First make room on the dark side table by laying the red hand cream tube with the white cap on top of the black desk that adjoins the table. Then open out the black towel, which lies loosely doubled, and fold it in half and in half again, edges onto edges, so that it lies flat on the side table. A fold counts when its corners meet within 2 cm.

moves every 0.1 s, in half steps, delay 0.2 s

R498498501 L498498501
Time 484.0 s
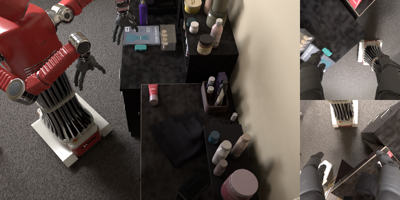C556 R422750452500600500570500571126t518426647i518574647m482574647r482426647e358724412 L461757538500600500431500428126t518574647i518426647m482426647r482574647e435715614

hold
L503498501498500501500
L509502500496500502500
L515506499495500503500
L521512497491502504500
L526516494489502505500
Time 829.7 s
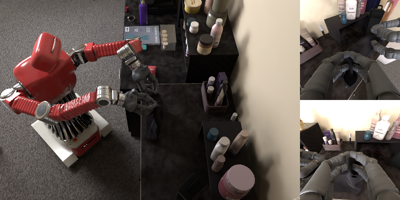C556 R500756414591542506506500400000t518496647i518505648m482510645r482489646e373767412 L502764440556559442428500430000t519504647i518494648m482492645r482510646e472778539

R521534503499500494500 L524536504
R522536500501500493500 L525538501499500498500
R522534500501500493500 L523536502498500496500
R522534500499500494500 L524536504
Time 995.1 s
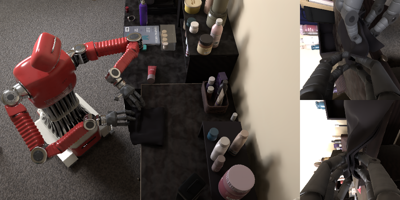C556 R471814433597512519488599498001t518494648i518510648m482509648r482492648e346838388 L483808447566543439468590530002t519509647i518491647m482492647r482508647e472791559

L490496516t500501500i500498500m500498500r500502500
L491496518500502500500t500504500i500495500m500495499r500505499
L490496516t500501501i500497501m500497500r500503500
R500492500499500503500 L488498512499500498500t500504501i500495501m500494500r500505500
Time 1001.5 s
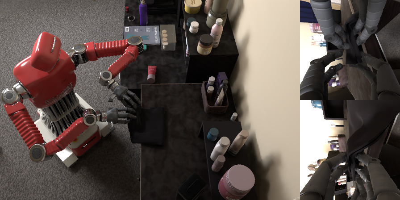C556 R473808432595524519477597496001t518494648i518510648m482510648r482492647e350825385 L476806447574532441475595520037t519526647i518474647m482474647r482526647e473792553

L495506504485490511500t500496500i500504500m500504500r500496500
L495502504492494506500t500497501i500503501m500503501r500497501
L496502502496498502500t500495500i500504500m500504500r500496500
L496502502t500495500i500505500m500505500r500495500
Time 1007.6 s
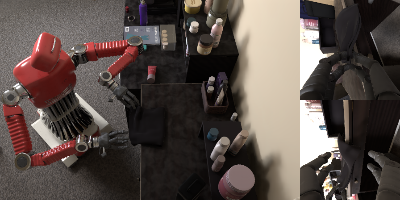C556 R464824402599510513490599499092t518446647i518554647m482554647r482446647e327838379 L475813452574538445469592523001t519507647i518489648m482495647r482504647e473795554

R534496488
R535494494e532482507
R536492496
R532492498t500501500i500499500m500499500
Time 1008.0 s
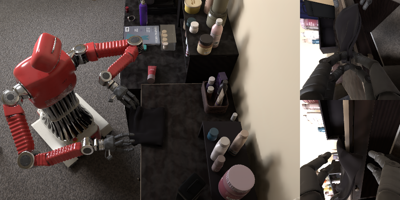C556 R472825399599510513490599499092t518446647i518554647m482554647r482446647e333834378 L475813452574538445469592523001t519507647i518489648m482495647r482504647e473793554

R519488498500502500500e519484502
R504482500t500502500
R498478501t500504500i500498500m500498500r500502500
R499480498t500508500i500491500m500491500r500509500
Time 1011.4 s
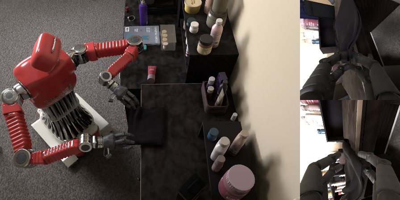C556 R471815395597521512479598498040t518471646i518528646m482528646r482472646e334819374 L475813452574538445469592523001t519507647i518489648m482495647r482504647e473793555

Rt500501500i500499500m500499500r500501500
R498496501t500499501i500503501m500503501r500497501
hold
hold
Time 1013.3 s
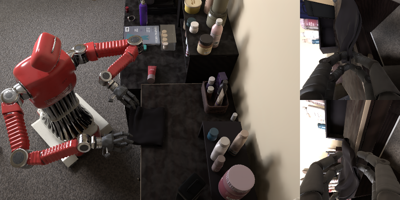C556 R469815395597521512482596478033t518475647i518525646m482525647r482475646e333816373 L475813452574538445469592523001t519507647i518489648m482495647r482504647e473793554

R497500504481496498500t500499501i500501501m500501501r500499501
R497500499t500503501i500497501m500497501r500503501
R497504499t500503501i500497501m500497501r500503501
R498504496t500505500i500496500m500495500r500504500
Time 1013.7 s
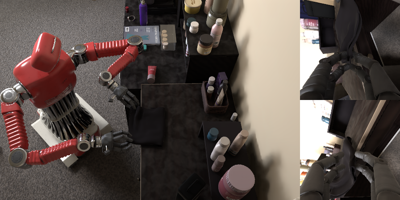C556 R469815396597521512485591461026t518478646i518521646m482521646r482479646e332814372 L475813452574538445469592523001t519507647i518489648m482495647r482504647e473793555

R498502496t500506500i500495500m500494500r500505500
R497502499t500505500i500495500m500494500r500505500
R497504499t500505500i500495500m500495500r500505500
R497502499t500505500i500495500m500494500r500505500
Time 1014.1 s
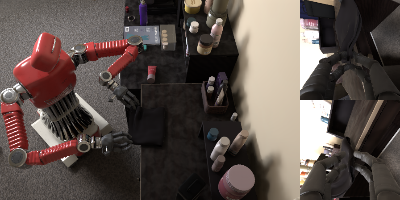C556 R468817395597521512485591461016t518484647i518516647m482516647r482483647e331814372 L475813452574538445469592523001t519507647i518489648m482495647r482504647e473793554

Rt500505500i500495500m500494500r500505500
Rt500505500i500495500m500494500r500505500
Rt500505500i500495500m500494500r500505500
Rt500505500i500495500m500493499r500506499
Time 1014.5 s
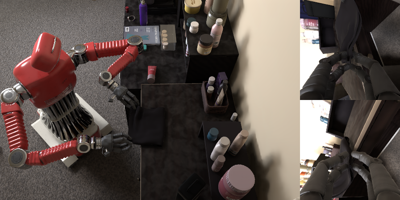C556 R468817395597521511485591461004t518490647i518511647m482510647r482488647e331815372 L475813452574538445469592523001t519507647i518489648m482495647r482504647e473793555

Rt500505500i500495500m500492499r500507499
Rt500506500i500494500m500491499r500508499
Rt500506499i500493499m500496498r500504498
Rt500506497i500491496m500488495r500511495
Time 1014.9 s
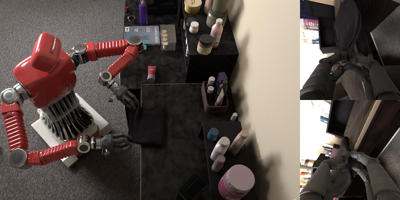C556 R468817395597521511485591461000t518494648i518508648m482509649r482488649e331815372 L475813452574538445469592523001t519507647i518489648m482495647r482504647e473793555

Rt500515492i500479489m500476488r500524489
Rt500523487i500468480m500465480r500535481
Rt500527483i500462474m500460473r500541474
Rm500460472
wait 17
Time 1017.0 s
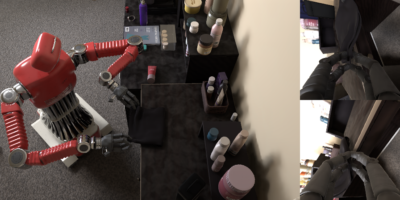C556 R468817395597521512485591461000t518497647i518507648m482507648r482490648e331815372 L475813452574538445469592523001t519507647i518489648m482495647r482504647e473793555

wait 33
R504490500504500503500 L501494502
R509480500510502506500 L502488504501498502500
R511474504513504509500 L502484504
R512472503514504511500 L502482504501498502500
R517464503515504513500e524458504 L504478505504496503500
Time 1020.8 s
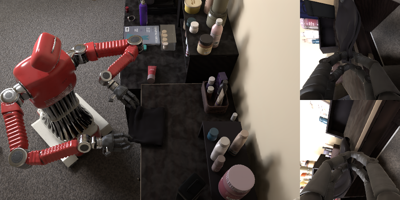C556 R469816395597522512483592464000t518497647i518507648m482507648r482490648e333812372 L476812452574539445469592523001t519507647i518489648m482495647r482504647e473793555

R519458502516506515500 L504470505504496503500
R518454500518506516500 L504464505502496504500
R521452501518506516500 L507462506502496504500
R521446503513506514500 L510456506502496504500
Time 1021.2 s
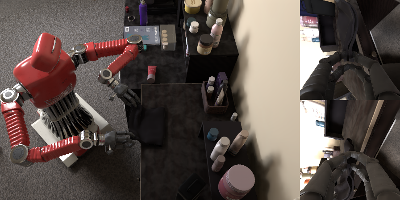C556 R473809395595530511473593476000t518497647i518507648m482507648r482490648e338805373 L476808453575541448467591524001t519507647i518489648m482495647r482504647e473790554

R522444505510506511500 L511452508503496505500
R523442507510506511500 L516446510503496505500
R524444509510504511500 L520444510504496503500
R524442513506504508500 L524440513504494503500
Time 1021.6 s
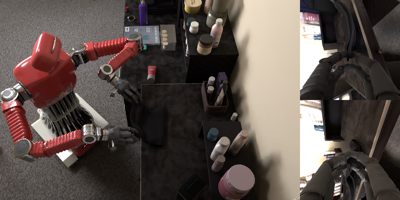C556 R478799396592539511463592487000t518497647i518507648m482507648r482490648e345796377 L479799454575544451463590524001t519507647i518489647m482495647r482504647e472786554

R521444512503504507500 L521440512503496505500
R514440511503502507500 L516440515503496505500
R509440514501502506500 L512438516502496504500
R504440514500502504500 L506440513502496504500
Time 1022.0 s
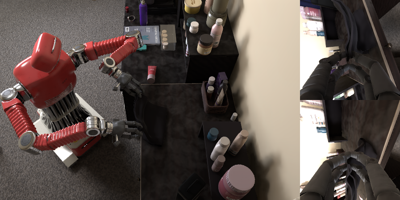C556 R483787398589545511456589493000t518497647i518507648m482507648r482490648e354787383 L484787456575548454459588525001t519507647i518489647m482495647r482504647e471781555

R503438516500500504500 L502440514
R503436516498500505500 L501438515501496502500
R504436514498500505500 L501438515502496504500e492468497
R503436512500500504500 L501438515
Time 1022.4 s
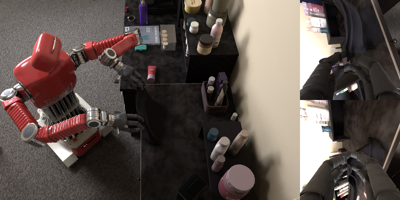C556 R485775401587549511452587494000t518497647i518507648m482507648r482490648e358778389 L486775460575551457456586525001t519507647i518489647m482495647r482504647e470776555

R502438513500502504500 L498440514503498501500
R497438512500502504500 L497442512504498503500
R494442512499500503500 L494442510502500504500
R494446510499500503500 L491446509
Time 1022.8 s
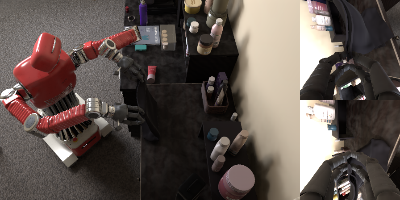C556 R486762403585552511448585494000t518497647i518507648m482507648r482490648e363769397 L486762463574553459453585526001t519507647i518489647m482495647r482504647e469769553

R491450509499500503500 L490452507501500502500
R488456508 L491456509
R487460506498500501500 L488460508
R489466505499502503500 L488468508501500502500
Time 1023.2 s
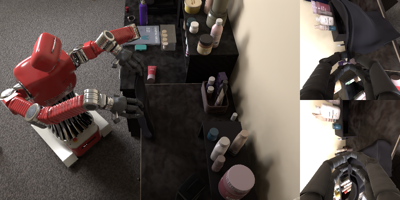C556 R484750405583554511446584494000t518497647i518507648m482507648r482490648e365761405 L485751464573555460451583527001t519507647i518489647m482495647r482504647e467764551

R489468505 L489470505
R491474504 L489474505
R492480502 L493480503
R495488503 L496488502
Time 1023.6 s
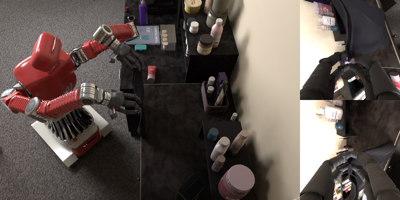C556 R482743406583556510445583494000t518497647i518507648m482507648r482490648e366756410 L482744466572557460450582527001t519507647i518489647m482495647r482504647e465760549

hold
R498496501
L499496503
hold
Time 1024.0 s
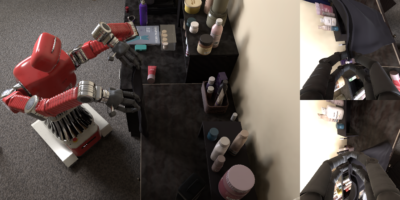C556 R481741406583556510445583494000t518497647i518507648m482507648r482490648e365754411 L482742466572557460450582527001t519507647i518489647m482495647r482504647e465759548

hold
hold
hold
hold
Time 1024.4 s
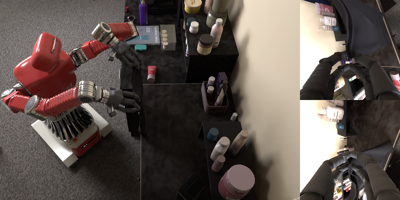C556 R481741406583555510445583494000t518497647i518507648m482507648r482490648e365754411 L482742466572556460451583527001t519507647i518489647m482495647r482504647e465759548

hold
hold
hold
hold
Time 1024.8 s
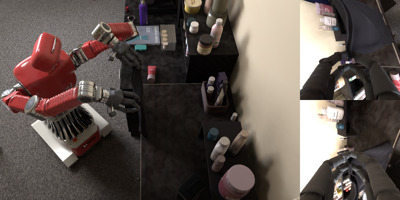C556 R481741406583555510445583494000t518497647i518507648m482507648r482490648e365754411 L482742466572556460451583527001t519507647i518489647m482495647r482504647e465759548

hold
hold
hold
hold
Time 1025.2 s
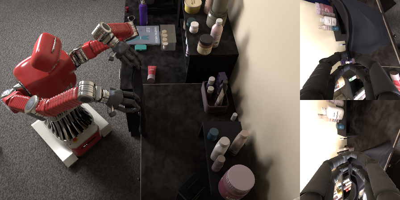C556 R481741406583555510445583494000t518497647i518507648m482507648r482490648e365754411 L482742466572556460450583527001t519507647i518489647m482495647r482504647e465759548

hold
hold
hold
hold
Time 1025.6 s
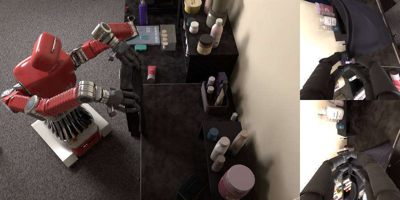C556 R481741406583555510445583494000t518497647i518507648m482507648r482490648e365754411 L482742466572556460450583527001t519507647i518489647m482495647r482504647e465759548

hold
hold
hold
hold
hold
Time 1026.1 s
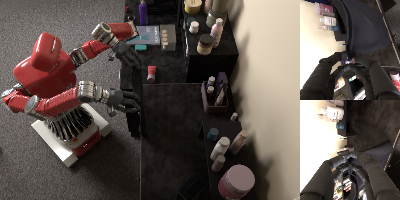C556 R481741406583555510445583494000t518497647i518507648m482507648r482490648e365754411 L482742466572556460450583527001t519507647i518489647m482495647r482504647e465759548

hold
hold
hold
hold
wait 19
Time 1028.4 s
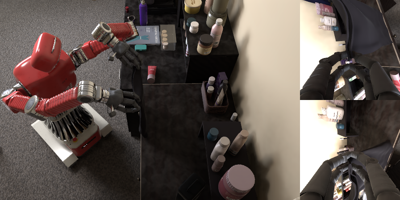C556 R481741406583555510445583494000t518497647i518507648m482507648r482490648e365754411 L482742466572556460450583527001t519507647i518489647m482495647r482504647e465759548

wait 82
R495502503 L499502503
R490510502 L501506506
R490516502 L503510507
R494520505499498498500 L504514509499500498500
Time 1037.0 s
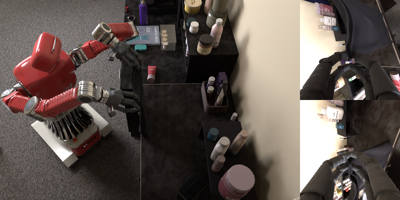C556 R481742407583555510445583494000t518497647i518507648m482507648r482490648e365755410 L482743466572556460451583527001t519507647i518489647m482495647r482504647e465759548

R496522506501498497500 L506518508
R502522504501500497500 L510518506499500498500
R512518503500500496500 L517518503498500496500
R524516504500500496500 L521518501498500496500
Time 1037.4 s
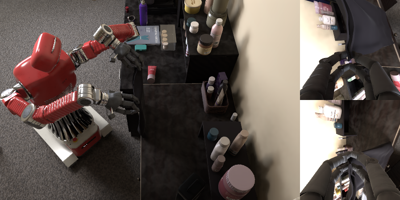C556 R480747407583554510446584494000t518497647i518507648m482507648r482490648e362759402 L483746468573556460451583527001t519507647i518489647m482495647r482504647e466762551

R529516502500500496500 L522518500496500497500
R529514502502500495500 L522516500496500495500
R525516501502500495500 L522516500497500495500
R522516500499500494500 L522516500497500495500
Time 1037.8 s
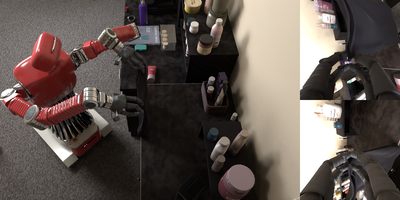C556 R485752407585552510449586494000t518497647i518507648m482507648r482490648e364762403 L488751467574553459454585525001t519507647i518489647m482495647r482504647e467766554

R520512500499500494500 L518514500498500496500
R518510500500500496500 L512512503498500496500
R514508502501500497500 L508508503498500496500
R509504500501500497500 L505506502
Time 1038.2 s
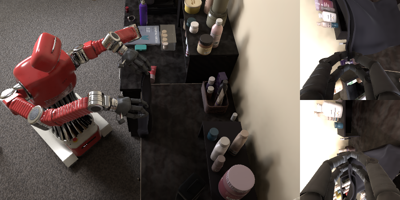C556 R491755407587548511452588494000t518497647i518507648m482507648r482490648e367765404 L493755467576550458456587524001t519507647i518489647m482495647r482504647e468770557

R503500501 L503502501499500498500
hold
R498496501
hold
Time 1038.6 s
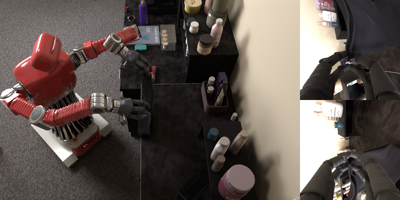C556 R493757407588547511454588494000t518497647i518507648m482507648r482490648e368767405 L495757467577548458458588523001t519507647i518489647m482495647r482504647e468772558

hold
hold
hold
hold
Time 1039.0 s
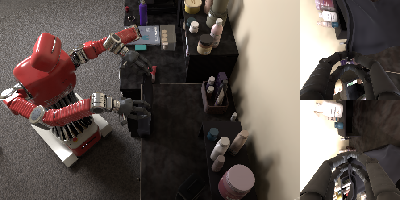C556 R493757407588547511454588494000t518497647i518507648m482507648r482490648e368767405 L495757467577548458458588523001t519507647i518489647m482495647r482504647e468772558

hold
hold
hold
hold
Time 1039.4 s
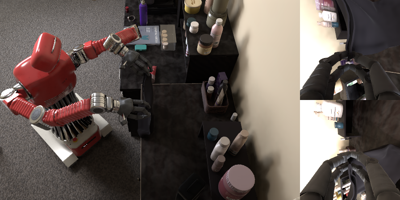C556 R493757407588547511454588494000t518497647i518507648m482507648r482490648e368767405 L495757467577548458458588523001t519507647i518489647m482495647r482504647e468772558

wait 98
R503494501501500497500 L501494502499500498500
R507492501500500496500 L505494502498500496500
R512492503499500494500 L512496501496500495500
R517492503501500493500 L515496499495500494500
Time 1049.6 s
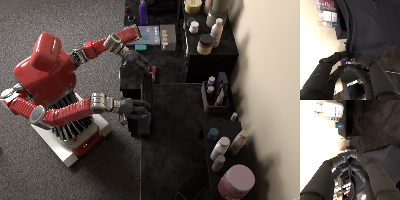C556 R493756407588546511455589495000t518497647i518507648m482507648r482490648e368767405 L495756467578547458459588523001t519507647i518489647m482495647r482504647e468772558

R519492502502502490500 L518496500496500491500
R520494500502502490500 L518496500496500491500
R520496500500500491500 L519498502496500491500
R518498500499500489500 L521498503496500491500
